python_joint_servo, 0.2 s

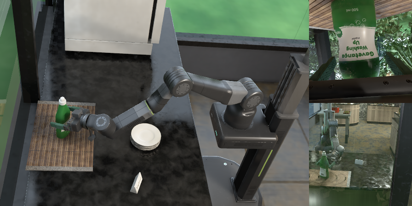R joints -17 75 45 -98 44 119, 936 115 114, 84 -46 -28, 49 87 2, 110. Torso joints 488. Camera 813 1412 1467, -15 -71 -69, -99 9 13
arm.servo_j([-0.295, 1.308, 0.792, -1.709, 0.767, 2.068])
arm.gripper.move(0.110)
torso.move(0.488)

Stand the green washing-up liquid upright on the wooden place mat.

arm.servo_j([-0.306, 1.274, 0.843, -1.718, 0.780, 2.089])
